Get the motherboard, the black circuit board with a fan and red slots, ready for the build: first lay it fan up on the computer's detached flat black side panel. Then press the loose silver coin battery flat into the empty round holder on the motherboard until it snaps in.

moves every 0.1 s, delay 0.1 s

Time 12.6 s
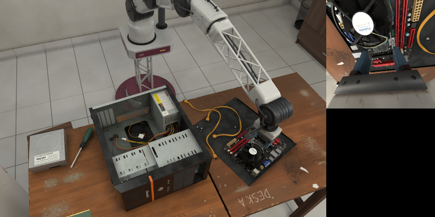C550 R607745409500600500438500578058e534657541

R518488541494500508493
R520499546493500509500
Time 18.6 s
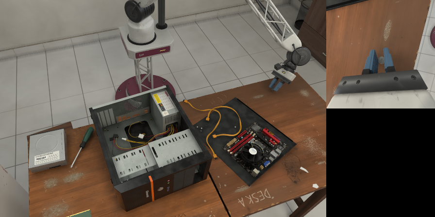C550 R643753491450577460438500578018e563633592

hold
hold
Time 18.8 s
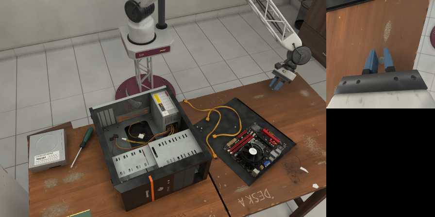C550 R643752491450577460438500578018e563632592

hold
R498497495
R496493489
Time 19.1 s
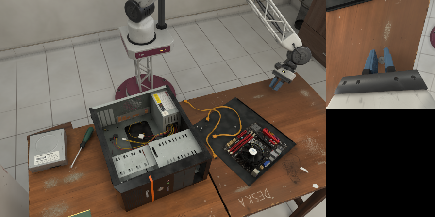C550 R643752491450577460438500578018e563632592

R491488480
R486484471
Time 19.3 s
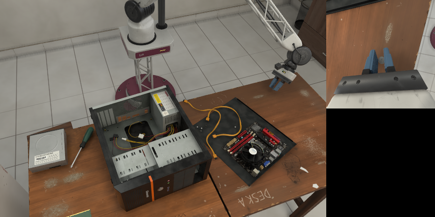C550 R643751489450577460438500578018e562632591

R481483460
R479485454
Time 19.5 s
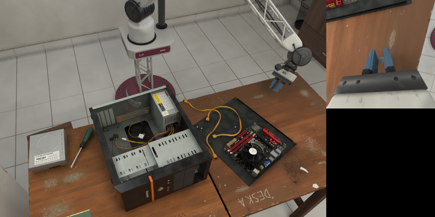C550 R640748483450577460438500578018e560631589

R477490450
R477496450
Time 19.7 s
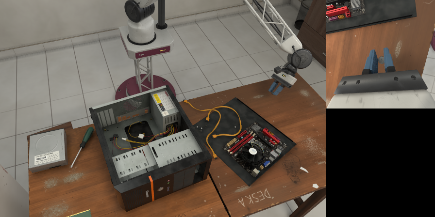C550 R635744473450577460438500578018e557632585

R477500449
R477499448
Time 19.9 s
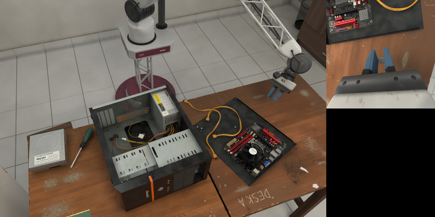C550 R631743463450577460438500578018e555634580

R477500449
R476500449
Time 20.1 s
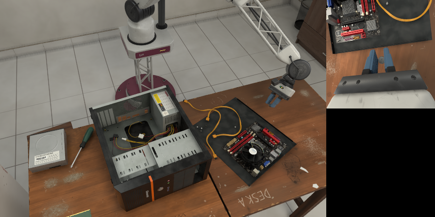C550 R627743455450577460438500578018e554637574

R476501449
R477503451
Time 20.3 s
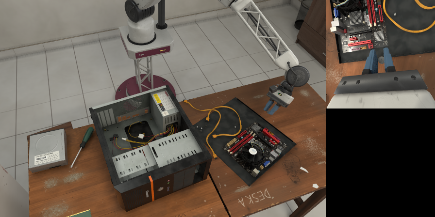C550 R621743441450577460438500578018e552641568

R481512459
R486520469
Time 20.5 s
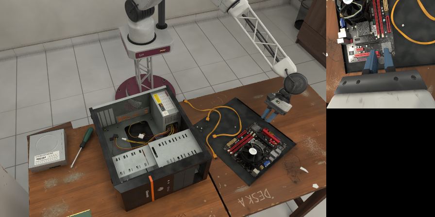C550 R617743433450577460438500578018e550645562

R492521482
R496516491
